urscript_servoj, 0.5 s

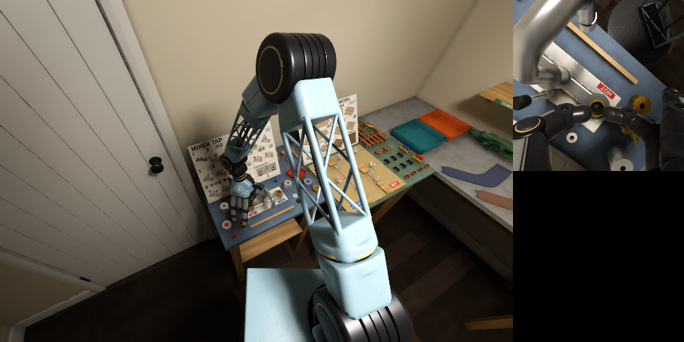R joints -20 44 13 115 -23 39 -104, 515 244 52, -17 -20 -96, -90 43 7, 15, tips 0 -22 158, 30 105 172, 0 16 161, -30 95 176. Torso joints 580. Base. Camera 17 205 906, 64 1 -77, 1 -100 0
servoj([-0.3504, 0.7740, 0.2305, 2.0065, -0.4041, 0.6725, -1.8138])
rq_move(230)
set_thumb([0.000, -0.022, 0.158])
set_index([0.030, 0.105, 0.172])
set_middle([0.000, 0.016, 0.161])
set_ring([-0.030, 0.095, 0.176])
set_torso([0.580])
set_base([0.000, 0.000, 0.0000])

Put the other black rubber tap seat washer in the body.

servoj([-0.3453, 0.7628, 0.2352, 2.0089, -0.4010, 0.6817, -1.8183])
rq_move(198)
set_thumb([0.000, -0.030, 0.158])
set_index([0.030, 0.123, 0.159])
set_middle([0.000, 0.027, 0.160])
set_ring([-0.030, 0.121, 0.160])
